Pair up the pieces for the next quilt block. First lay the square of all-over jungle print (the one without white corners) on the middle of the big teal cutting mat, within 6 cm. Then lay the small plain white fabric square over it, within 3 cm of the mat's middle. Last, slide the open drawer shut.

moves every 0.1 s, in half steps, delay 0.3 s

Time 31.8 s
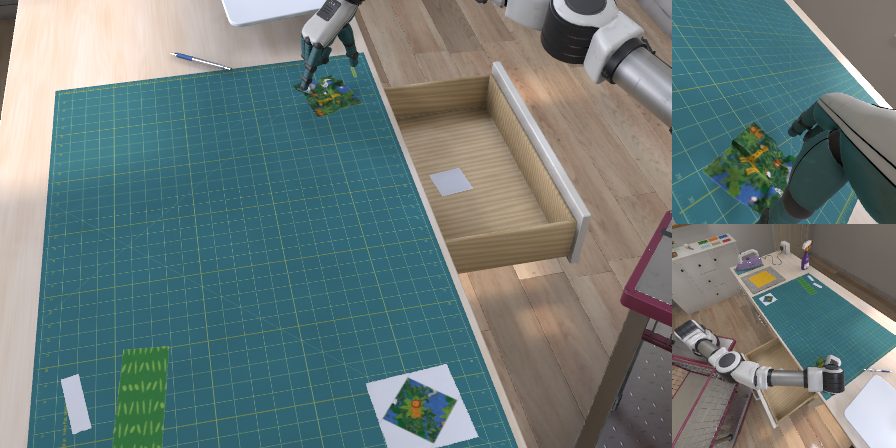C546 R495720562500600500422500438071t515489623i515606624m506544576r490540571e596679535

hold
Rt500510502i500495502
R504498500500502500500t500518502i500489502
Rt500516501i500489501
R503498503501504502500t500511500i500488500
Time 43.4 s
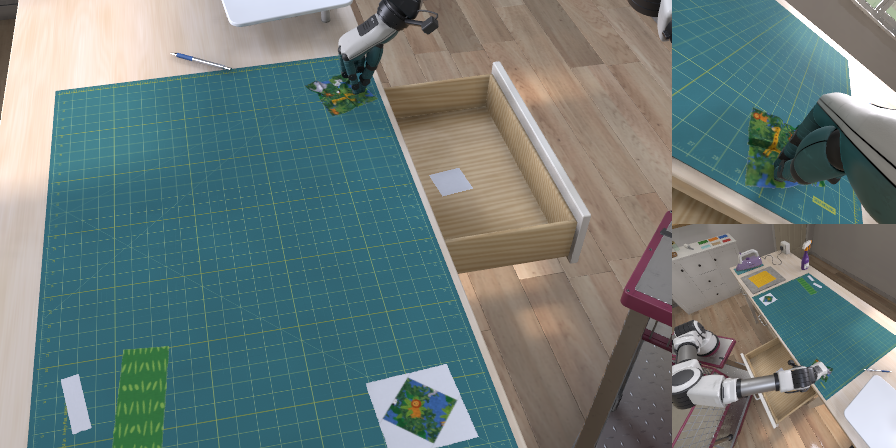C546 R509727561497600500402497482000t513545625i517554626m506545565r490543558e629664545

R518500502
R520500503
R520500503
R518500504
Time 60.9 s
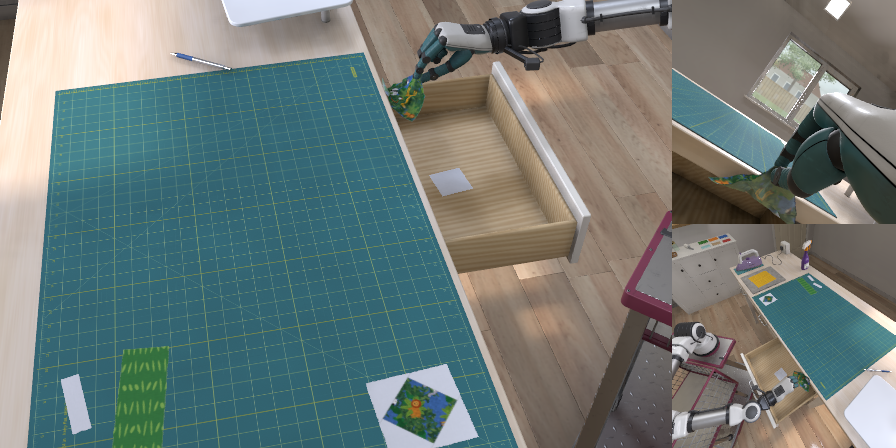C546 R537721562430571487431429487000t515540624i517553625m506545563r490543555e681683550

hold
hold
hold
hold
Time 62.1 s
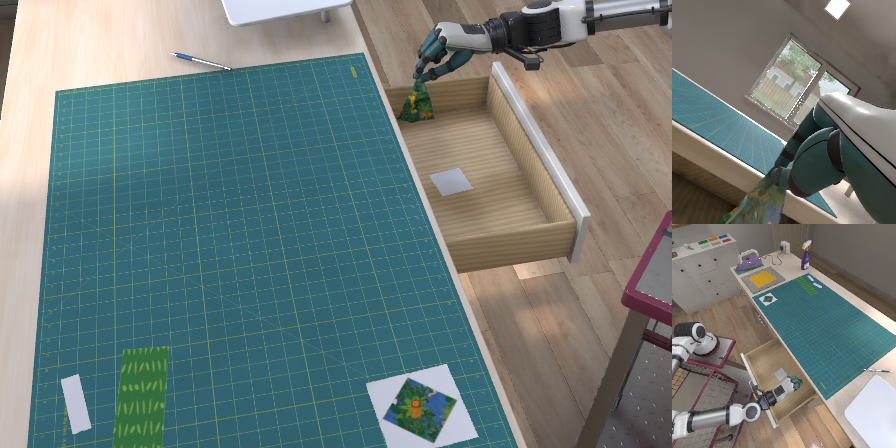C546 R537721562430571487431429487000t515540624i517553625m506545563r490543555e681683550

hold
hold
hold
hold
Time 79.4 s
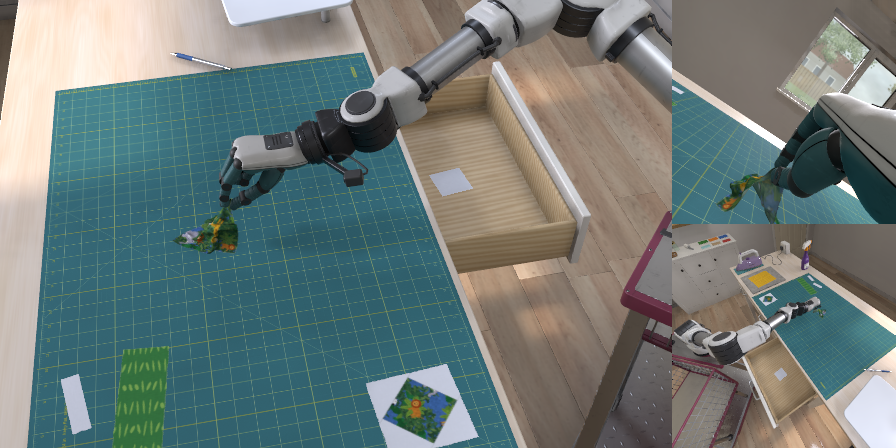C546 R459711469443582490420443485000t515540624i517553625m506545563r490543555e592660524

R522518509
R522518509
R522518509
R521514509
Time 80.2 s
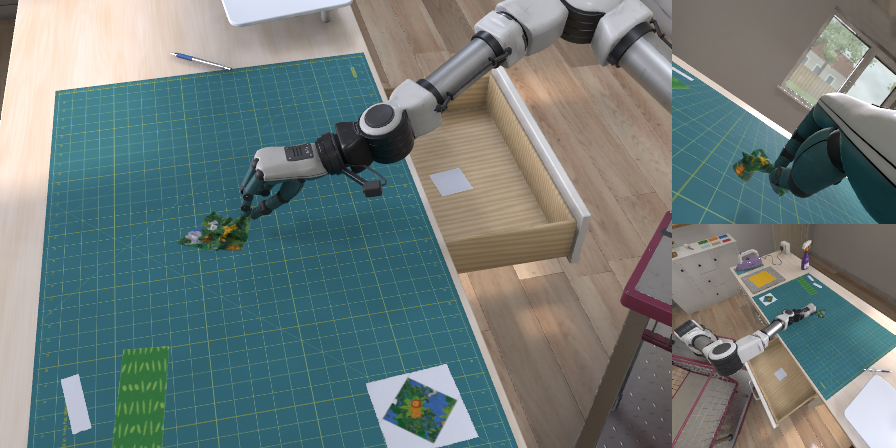C546 R466719472443582490420442485000t515540624i517553625m506545563r490543555e596667531

R526508505
R524506506e514514514
R520502503e511512511
R516500503e507506508
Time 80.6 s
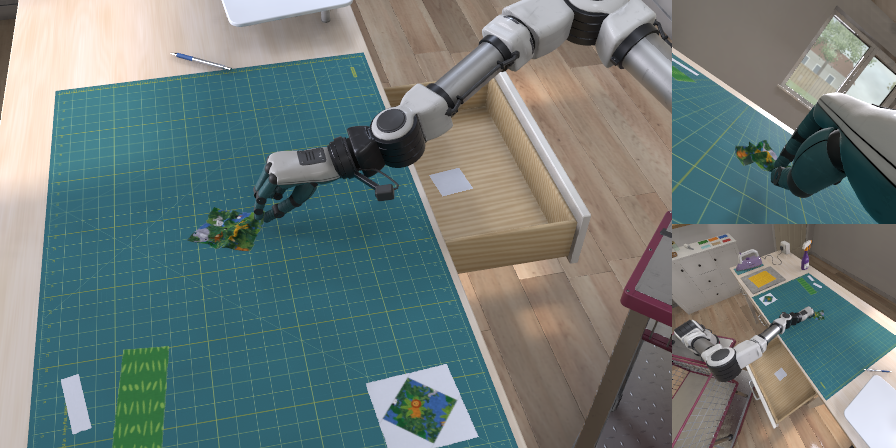C546 R470723473443582490420442485000t515540624i517553625m506545563r490543555e600670534

Re503502503
R504498500
hold
hold
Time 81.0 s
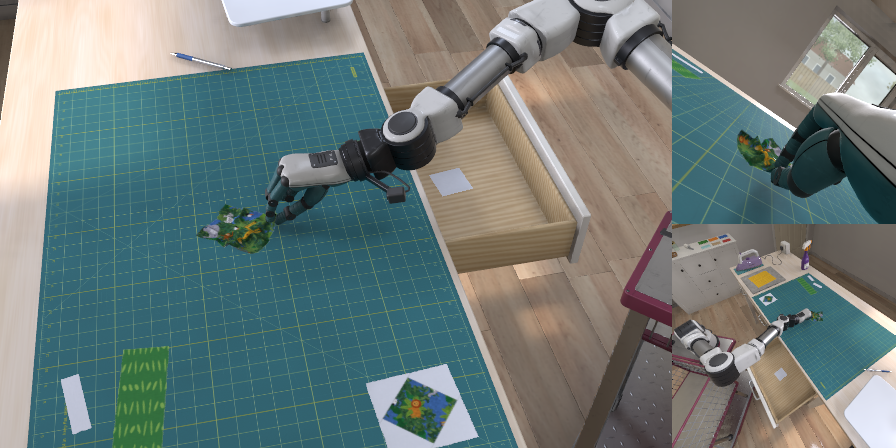C546 R474724474443582490420442485000t515540624i517553625m506545563r490543555e602672537

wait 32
R503498501
R503502501
R503502501t500504499i500497499m500500502r500499502
Rt500499500i500501500m500497504r500499505e497494497
Rt500496501i500504501m500499509r500496507
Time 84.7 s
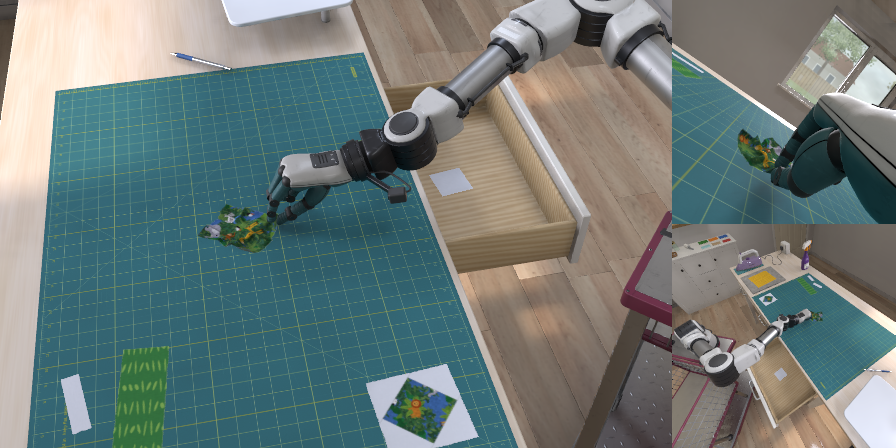C546 R474725474443582490420443485000t515540624i517553625m506545563r490543555e603672537

Rt499495501i499505501m500500508r500497507
R503498501t500496501m500501505r500500506
Rt500495500i499504500m500500502
R506496500t500494500m500500502
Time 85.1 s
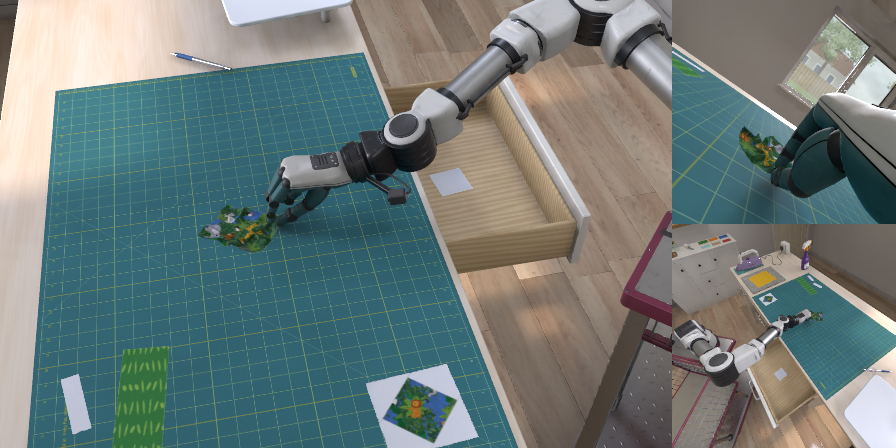C546 R474726474443582489420442485000t515539624i516555625m506543568r490541560e602672537

R511494500t500491500i500504500
R515492501t500491501
R518490502t500491501i500503500
R518488504t500492501
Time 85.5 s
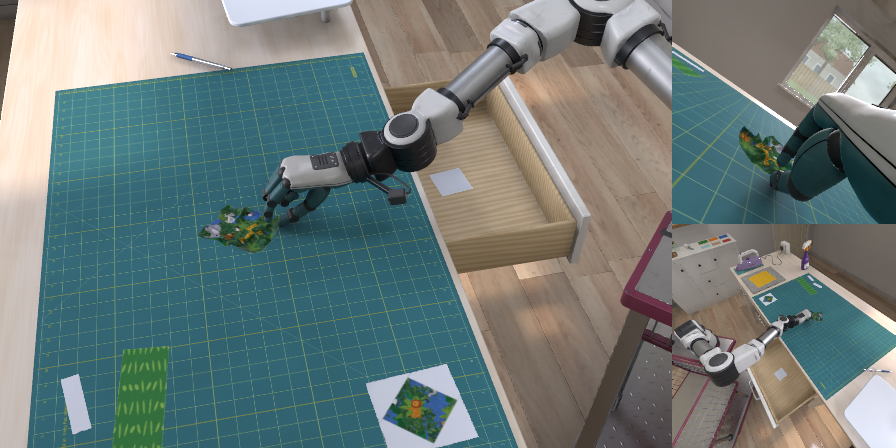C546 R475726474443582490420443485001t515536624i516560625m506543574r490540566e603671537

R519486506499500498500t499493501i499502500
R514482503501500491500
R509480501504500482500t500501500i500502500
R501476497505500474500t500504500i500501500
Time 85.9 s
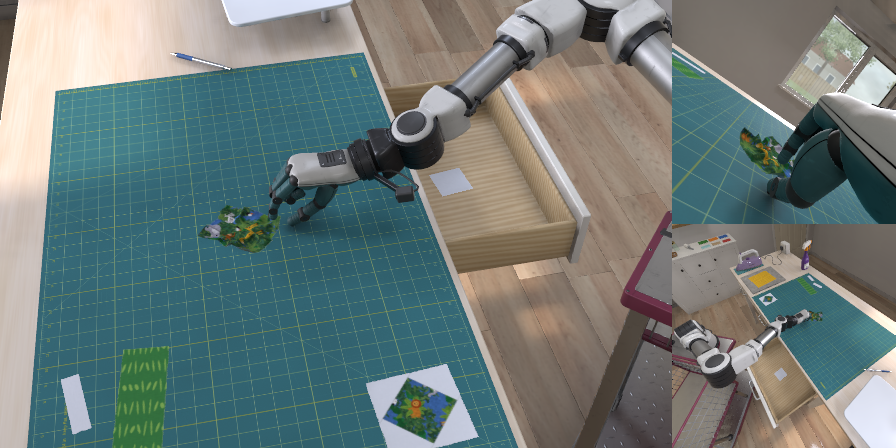C546 R478724474443582490420443485011t515528624i516563625m506544575r490541566e605670538

R499472496505500468500t500503500i500501500
R493472494507500467500
R492470496506500470500i500501500
R493470498504502482500
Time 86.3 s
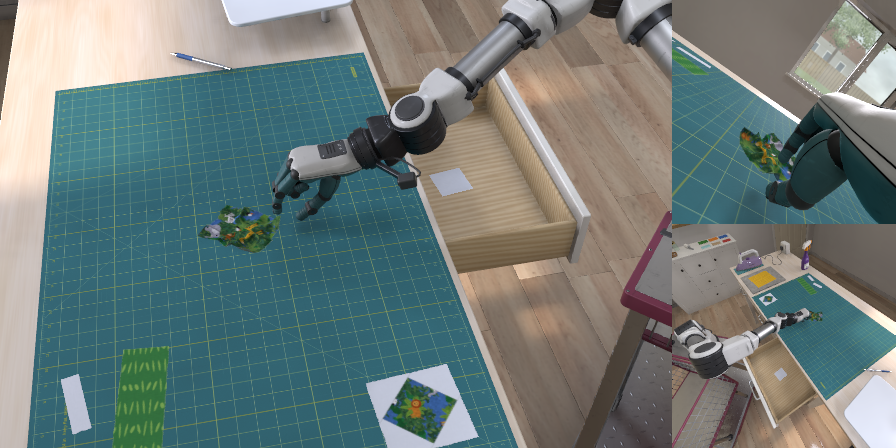C546 R480722475454588491413453483013t515526625i515565625m507544575r490541566e605653530

R498476501e492464443
Re496498495
R503500501e499510513
Re500516523
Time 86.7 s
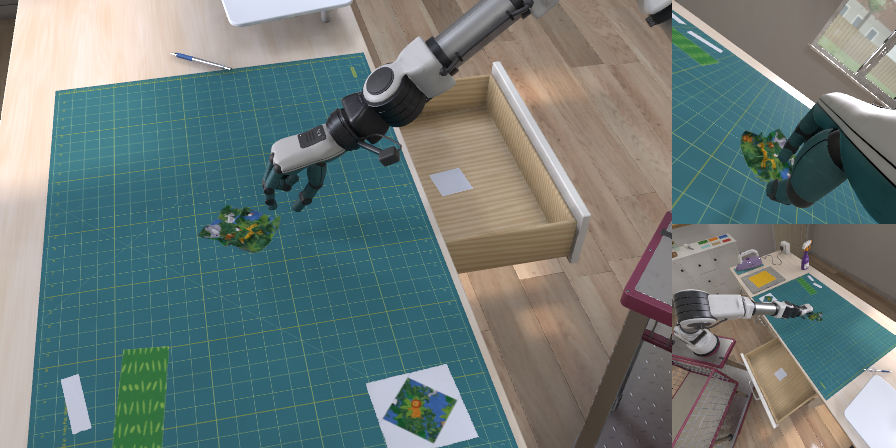C546 R478717474472596494406471482012t515527625i515565625m507544575r490541566e599625501

Re502524533
Re504532545
Re504544556
R504498499e505556564
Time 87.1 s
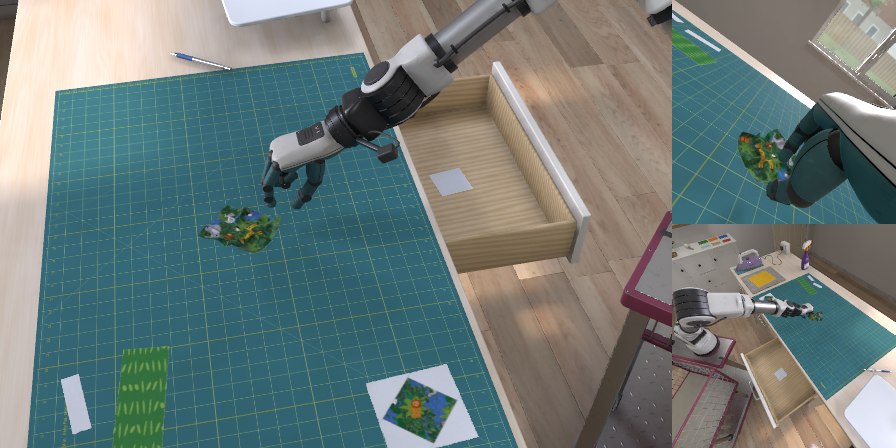C546 R478716474472596495406472483013t515527625i515566625m507544575r490541566e599626502

R502494499501500497500e501558559
R496488500503500490500e492538529
R493486498503500484500e482518503
R496488495e485508495
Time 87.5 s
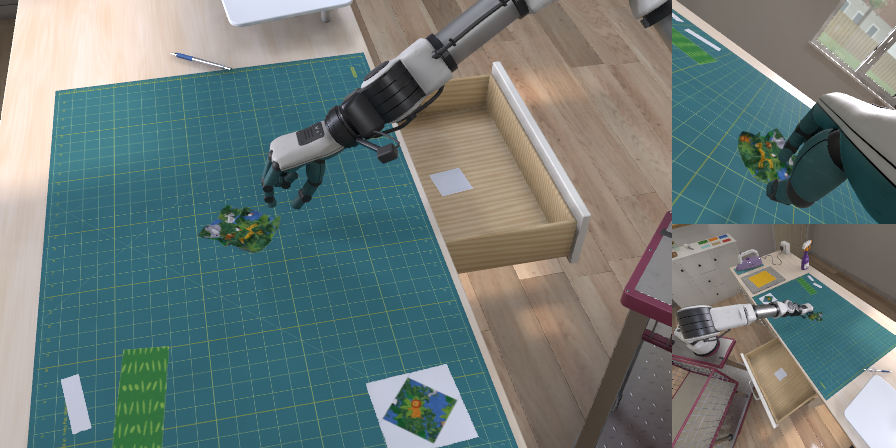C546 R478716474473596495406472483013t515527625i515566625m507544575r490541566e600635513

Re494504500
hold
hold
hold
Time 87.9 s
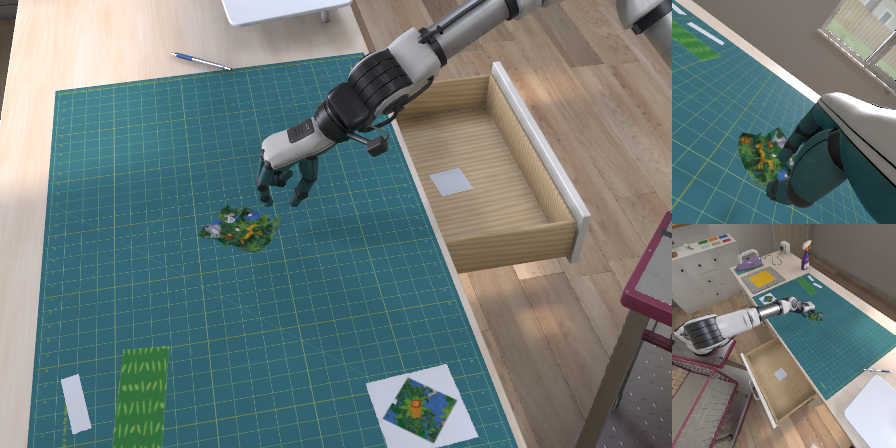C546 R477715474480598497404480482013t515527625i515566625m507544575r490541566e598640516

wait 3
R501496497
R497492499
R487484499498500507500
R471472498497500514500
R460460496494498519500
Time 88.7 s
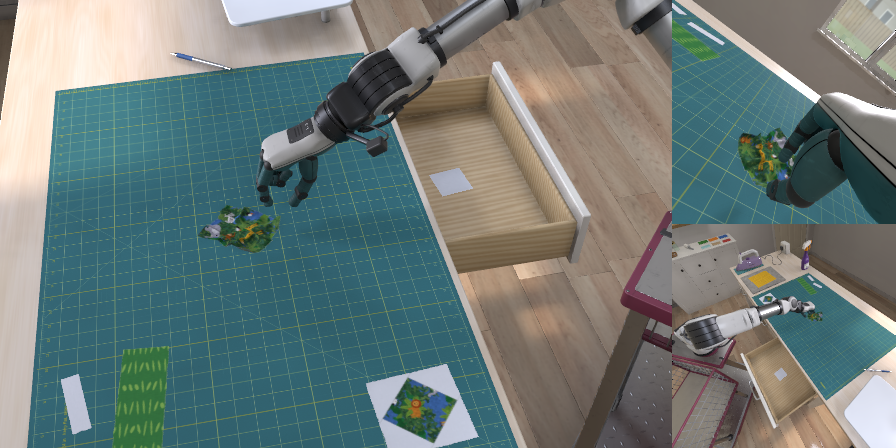C546 R477715473480598497404480482013t515527625i515566625m507544575r490541566e598640516

R449448494492498524500
R439436491492496531500e480504486
R435426481491492533500e476504481
R439416474487486535500e474508482
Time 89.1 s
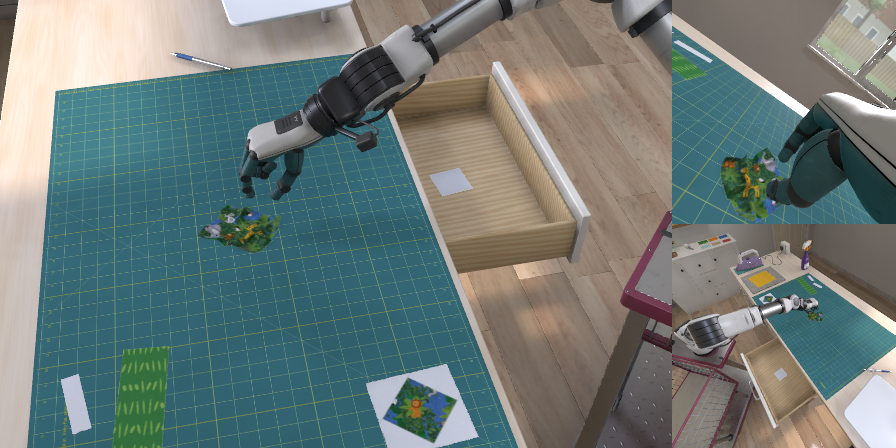C546 R469709472470595493407469482013t515527625i515566625m507544575r490541566e597641515

R445414467487482533500e473512485
R452414458489476532500e470516483
R462420450491470527500e466520483
R475434450492466520500e465522481
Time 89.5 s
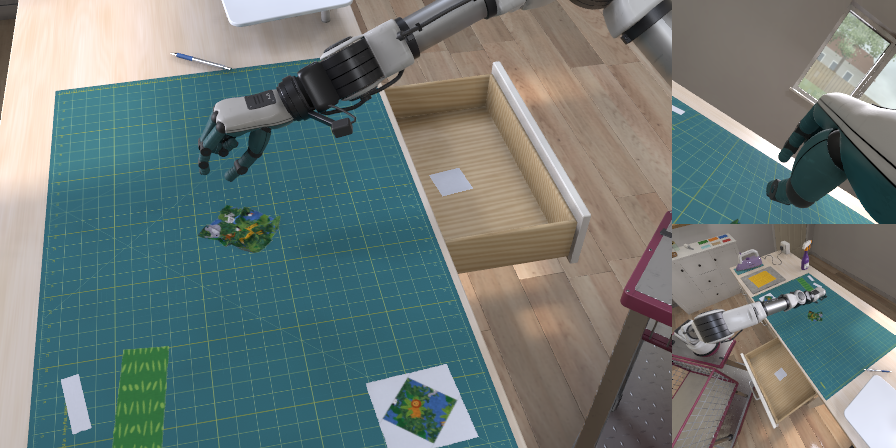C546 R454693467450585483418447479013t515527625i515566625m507544575r490541566e592641512

R489452448497462510500e464522479
R501470451506458504500e463526480
R506494459515456501500e460538483
R510518475522456500500e455550487
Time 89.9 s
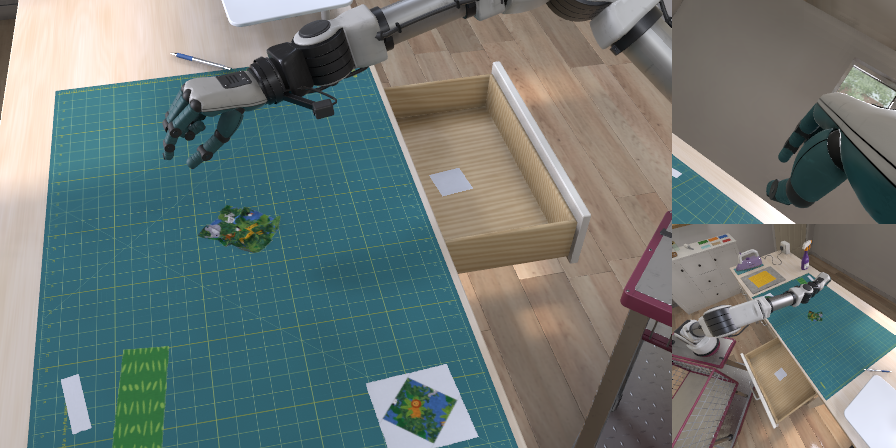C546 R446677456442574466434433466013t515527625i515566625m507544575r490541566e586643507

R514540493526458497500e457556488
R516556509531464491500e458554486
R517568523533472486500e460554483
R518574536533478481500e463550482
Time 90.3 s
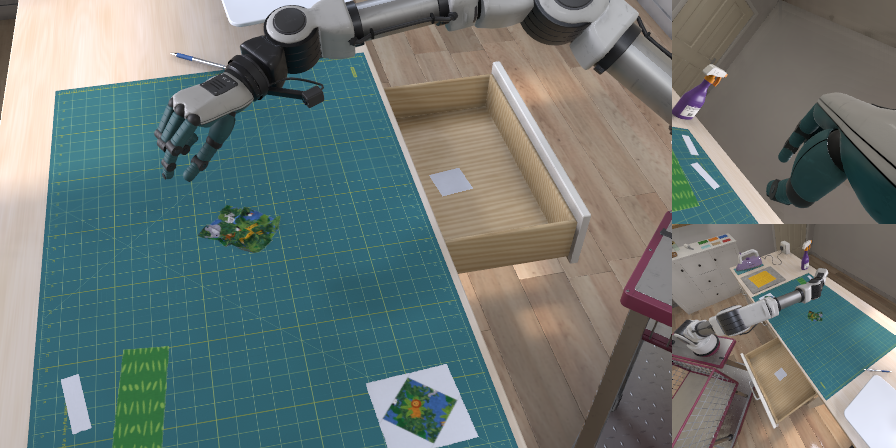C546 R448679448455579459450439439013t515527625i515566625m507544575r490541566e578650503

R518574547532484477500e464548479
R520572552531488475500e468544478
R523566555529494474500e473540478
R522558554527498475500e475536479
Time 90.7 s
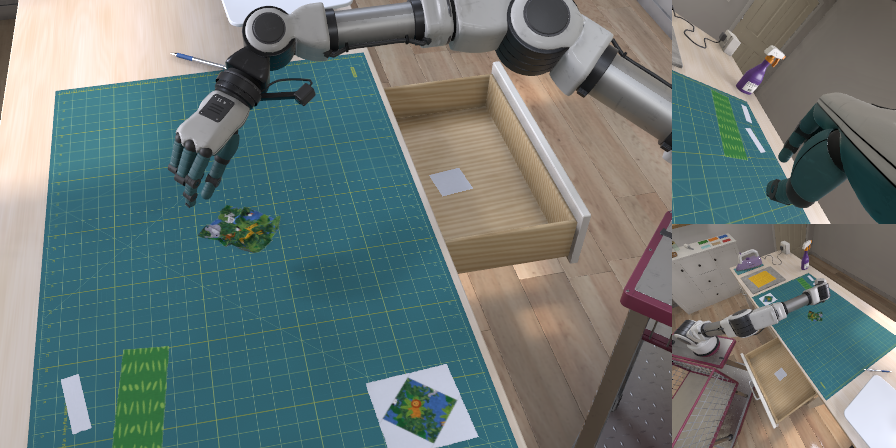C546 R452695454472592472458462418013t515527625i515566625m507544575r490541566e571660501

R520548548524500478500e480530480
R519540540519500482500e482526481
R516526532514500486500e486520486
R513516523511500489500e489514487
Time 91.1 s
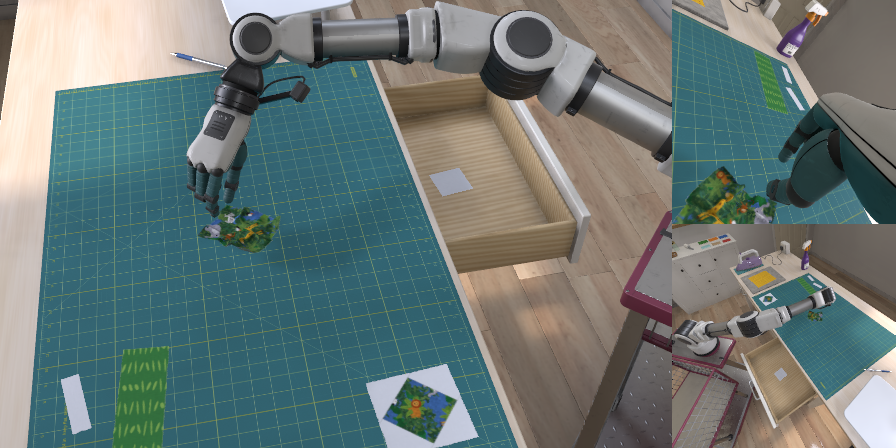C546 R456710467490599490457487411013t515527625i515566625m507544575r490541566e566668497

R508506510
R505498502
hold
hold
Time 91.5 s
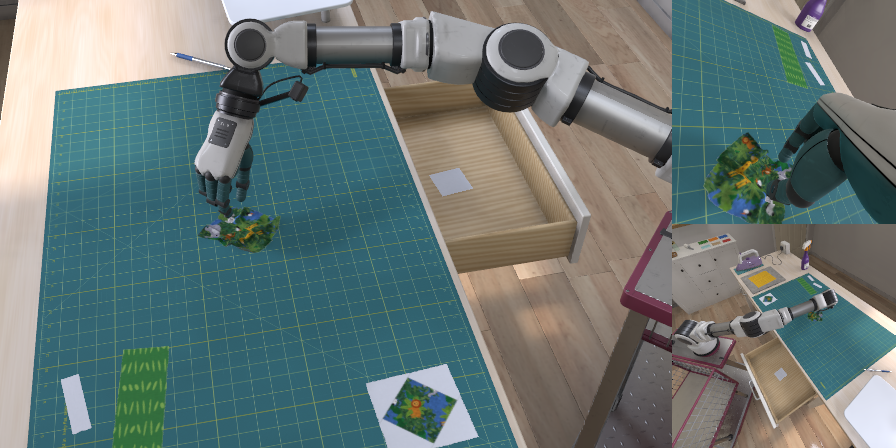C546 R459716473500600500456500410013t515527625i515566625m507544575r490541566e563672495

hold
R504506499
R504516499
R503524501
R504526500
R504528500
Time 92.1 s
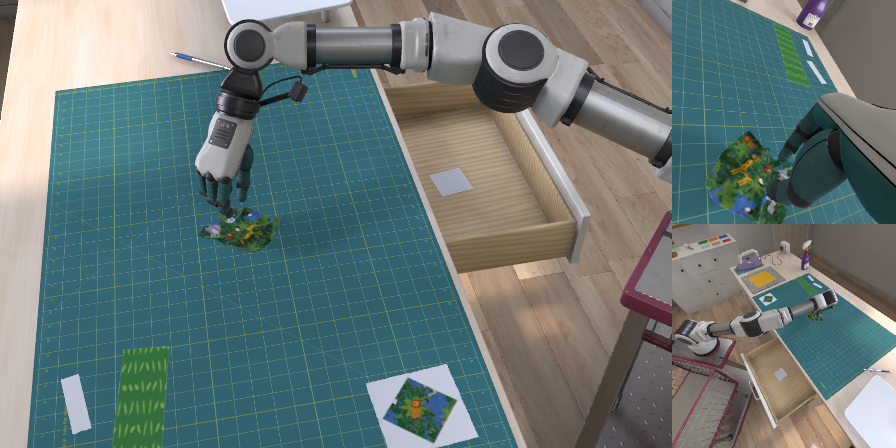C546 R459717473500600500456500410013t515527625i515566625m507544575r490541566e563672495

R503524501
R503518501
R502514499
R504508500
